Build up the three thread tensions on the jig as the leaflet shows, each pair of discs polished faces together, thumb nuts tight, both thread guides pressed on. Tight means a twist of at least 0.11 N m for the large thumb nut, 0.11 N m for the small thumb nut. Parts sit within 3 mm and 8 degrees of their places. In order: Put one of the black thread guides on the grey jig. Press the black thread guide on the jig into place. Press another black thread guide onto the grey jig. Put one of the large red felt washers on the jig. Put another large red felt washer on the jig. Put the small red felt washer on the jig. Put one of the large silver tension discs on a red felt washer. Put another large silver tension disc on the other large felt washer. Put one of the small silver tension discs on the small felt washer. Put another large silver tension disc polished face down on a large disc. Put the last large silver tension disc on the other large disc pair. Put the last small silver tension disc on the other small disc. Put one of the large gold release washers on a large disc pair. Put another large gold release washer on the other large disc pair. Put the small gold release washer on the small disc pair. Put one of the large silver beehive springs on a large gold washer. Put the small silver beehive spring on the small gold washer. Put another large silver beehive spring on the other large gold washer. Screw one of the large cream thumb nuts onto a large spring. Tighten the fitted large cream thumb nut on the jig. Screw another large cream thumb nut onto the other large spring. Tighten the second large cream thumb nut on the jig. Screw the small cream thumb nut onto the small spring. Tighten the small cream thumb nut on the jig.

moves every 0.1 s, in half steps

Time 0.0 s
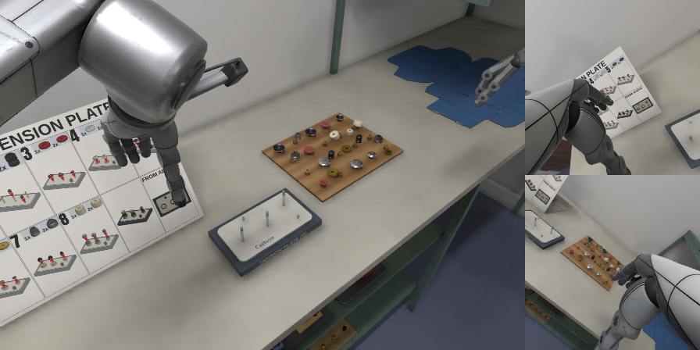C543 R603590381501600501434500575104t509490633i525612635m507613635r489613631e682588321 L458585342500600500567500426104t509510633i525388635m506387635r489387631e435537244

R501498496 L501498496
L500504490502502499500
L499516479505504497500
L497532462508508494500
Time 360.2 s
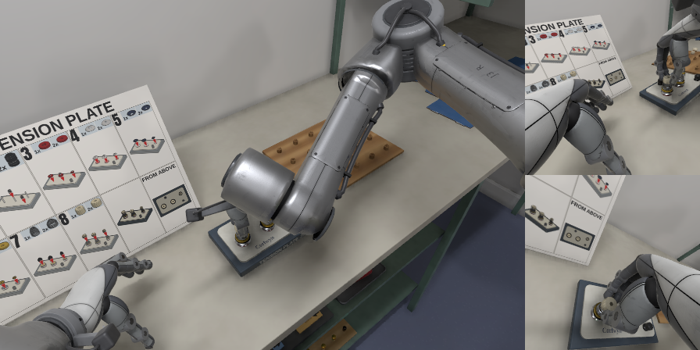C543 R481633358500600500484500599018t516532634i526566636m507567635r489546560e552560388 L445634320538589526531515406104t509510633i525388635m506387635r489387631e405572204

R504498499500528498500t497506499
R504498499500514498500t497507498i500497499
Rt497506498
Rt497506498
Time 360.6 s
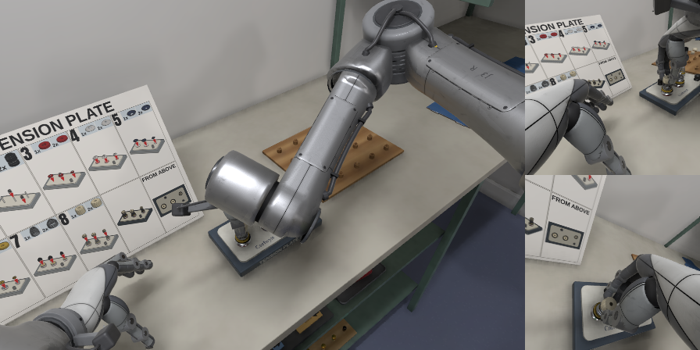C543 R481633358501600500497500600018t516532634i526566635m507567635r489546560e549560387 L445634320538589526531515406104t509510633i525388635m506387635r489387631e405572204

Rt496506498
Rt497504498i499498499m499495498
Rt499501500i500499500m500499500
Rt500500501i500501500m500501500
Rt500499500
Rt500499500i500501500m500501500
R504498499i500501500m500501500
Rt499497500i500503500m500503500
Rt499494500i500510500m500507500r500499504
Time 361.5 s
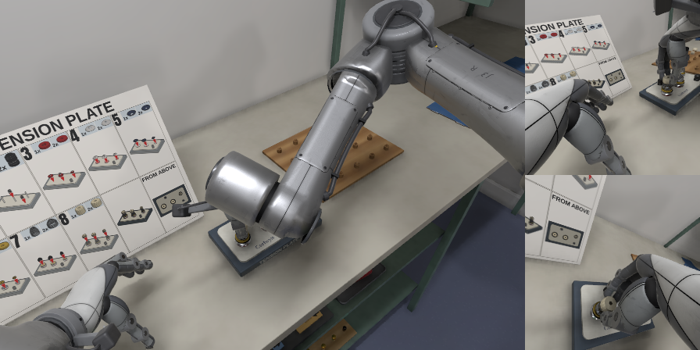C543 R482633358501600500497500600024t515529634i527569636m507571636r489546560e548560387 L445634320538589526531515406104t509510633i525388635m506387635r489387631e405572204

Ri499510500r500497507
Ri499506500r500498508
Rt500499500i499501500r500499506
Rr500500504
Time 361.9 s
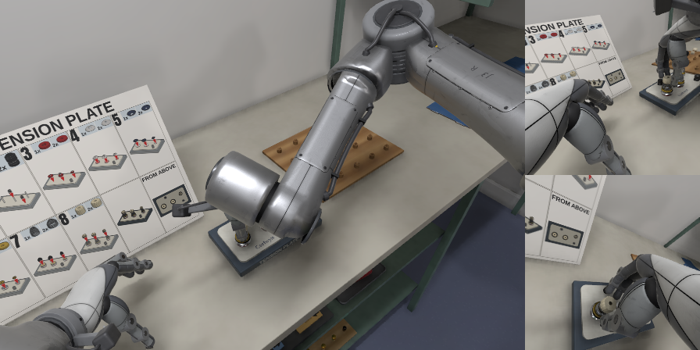C543 R482633358501600500497500600035t514525634i526577636m507576636r489544569e548560387 L445634320538589526531515406104t509510633i525388635m506387635r489387631e405572204

R502498500500496500500
R502498500500480500500r500500502
R502500500500460500500
R504500501500438502500
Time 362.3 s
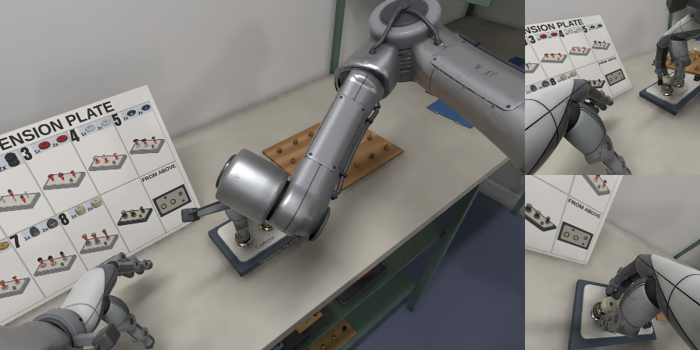C543 R481633358502600500478500597035t514525634i526577636m507576636r489544571e551560388 L445634320538589526531515406104t509510633i525388635m506387635r489387631e405572204

R504498499500422502500e573492523
R504498499500416502500
R504498499500414502500
R504498501500414502500e587492516
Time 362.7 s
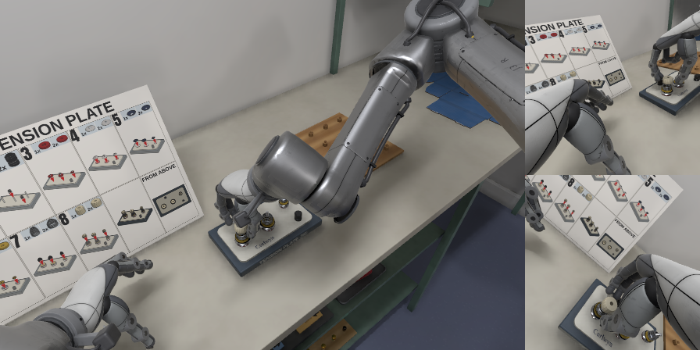C543 R481633358501600501427500568035t514525634i526577636m507576636r489544571e567559392 L445634320538589526531515406104t509510633i525388635m506387635r489387631e405572204

R504498501500414502500
R502496500498414501500
R502498500498414501500e555474501
R502498500498414501500
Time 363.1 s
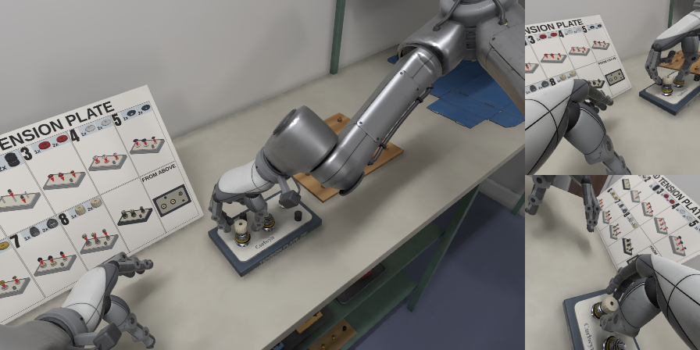C543 R481633358501600502401501513035t514525634i526577636m507576636r489544571e580554394 L445634320537589526531515406104t509510633i525388635m506387635r489387631e405572204

R502498500498418501500
R502496500498430501500e484426482
R500496498498440501500
R500498498498446500500e432394459
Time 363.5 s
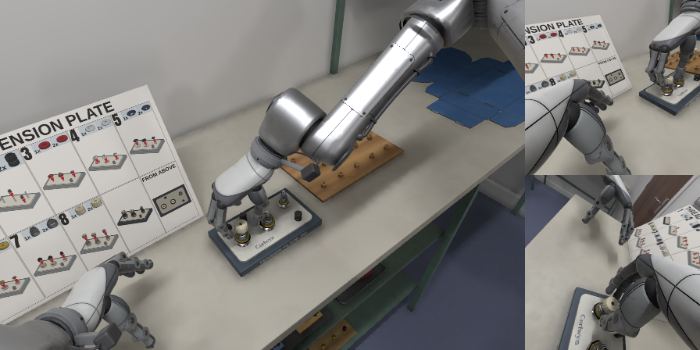C543 R482634357500600501405500469035t514525634i526577636m507576636r489544571e578540390 L445634320537589526531515406104t509510633i525388635m506387635r489387631e405572204

R497496503500456500500e463460483
R499494504501466502500e498524508
R507500497498468500500e511558521
R507498497500466500500e506558518
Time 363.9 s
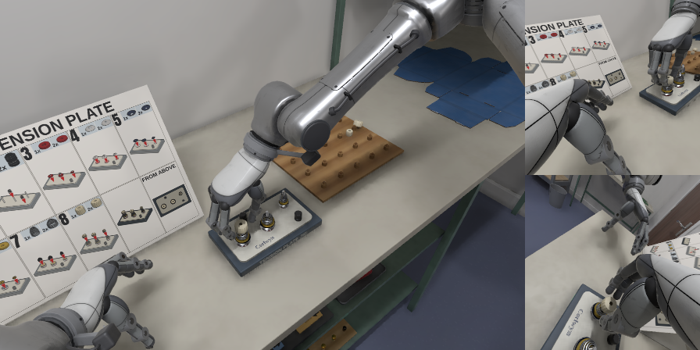C543 R481633358499600501419499442035t514525634i526577636m507576636r489544571e576539390 L445634320537589526531515406104t509510633i525388635m506387635r489387631e405572204

R502498499500466498500
R500498498500452498500
R501496496500432498500
R503500497498418500500
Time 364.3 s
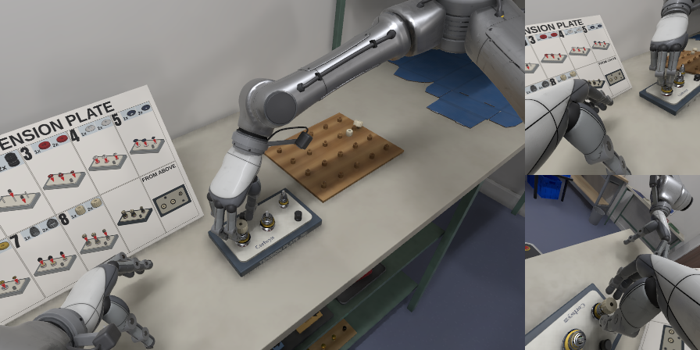C543 R481633357499600501448500415035t514525634i526577636m507576636r489544571e574551392 L445634320537589526531515406104t509510633i525388635m506387635r489387631e405572204

R502500499498414500500e437554497
R500500500500414498500
R500498500502416499500
R500500498500416498500e417522478
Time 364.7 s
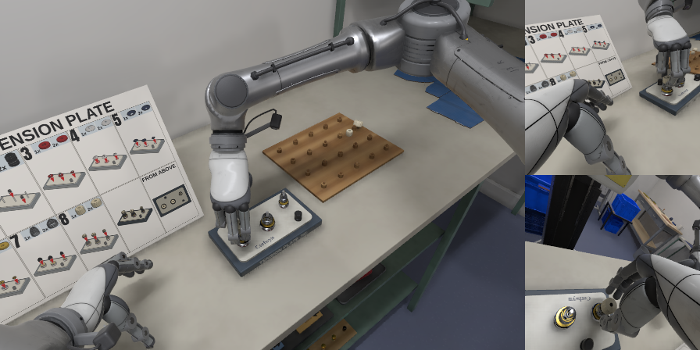C543 R482633357498600499506500400035t514525634i526577636m507576636r489544571e562560391 L445634320537589526531515406104t509510633i525388635m506387635r489387631e405572204

R500500498500416498500
R500500500502428499500
R502500500504446499500
R504500501502468499500
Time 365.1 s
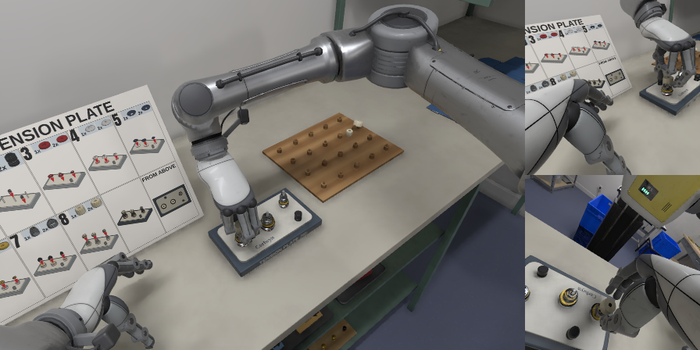C543 R482633357498600498550499414035t514525634i526577636m507576636r489544571e550563387 L445634320538589526531515406104t509510633i525388635m506387635r489387631e405572204

hold
R501500502502498499500
hold
hold
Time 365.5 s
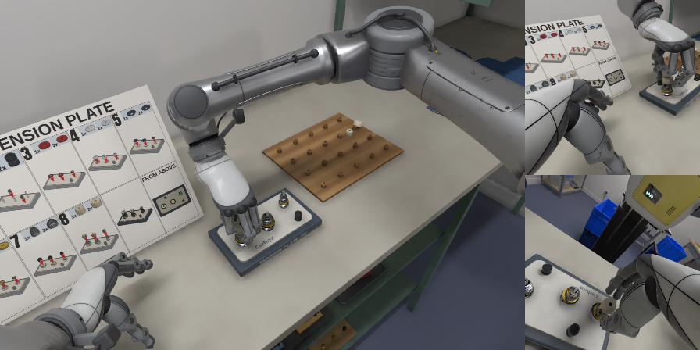C543 R481633357499600499552500415035t514525634i526577636m507576636r489544571e548563387 L445634320538589526531515406104t509510633i525388635m506387635r489387631e405572204

hold
Rt500503500i500497500m500496500
Rt501505500i500494500m500494500
Rt501505500i500494500m500494500
Rt501505500i500494500m500494499
